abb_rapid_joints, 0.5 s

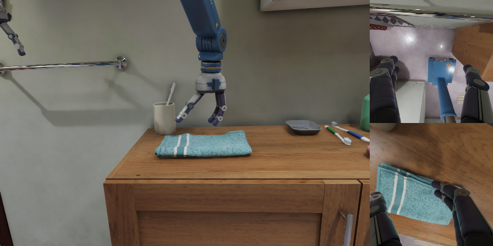R joints 105 26 56 -2 -43 42, 640 -441 72, 8 5 -100, 41 -91 -1, 94, tips 0 -100 130, 12 8 147, -12 13 150. L joints 132 0 66 0 -65 90, 659 225 307, 0 0 -100, 0 -100 0, 126, tips 0 75 145, 12 -74 147, -12 -74 147. Torso joints 822. Camera -153 -452 267, 96 11 -25, 10 -99 -5
T_ROB_R: MoveAbsJ [104.5,25.6,55.6,-1.6,-43.4,41.9], vmax, fine, tool0;
T_ROB_R: g_MoveTo 93.7;
T_ROB_R: Set_thumb [0.0,-100.3,129.6];
T_ROB_R: Set_index [11.5,7.9,146.5];
T_ROB_R: Set_middle [-11.5,13.1,149.8];
T_ROB_L: MoveAbsJ [131.7,0.1,65.8,0.0,-64.8,89.8], vmax, fine, tool0;
T_ROB_L: g_MoveTo 126.1;
T_ROB_L: Set_thumb [0.0,75.1,145.4];
T_ROB_L: Set_index [11.5,-74.1,146.5];
T_ROB_L: Set_middle [-11.5,-74.1,146.5];
Set_torso [821.6];

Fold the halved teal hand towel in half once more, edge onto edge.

T_ROB_R: MoveAbsJ [104.4,22.2,55.9,-1.9,-46.0,24.7], vmax, fine, tool0;
T_ROB_R: g_MoveTo 91.0;
T_ROB_R: Set_thumb [0.0,-100.1,130.1];
T_ROB_R: Set_index [11.5,8.1,146.6];
T_ROB_R: Set_middle [-11.5,8.9,147.1];
T_ROB_L: MoveAbsJ [131.7,0.1,65.8,0.0,-64.9,89.8], vmax, fine, tool0;
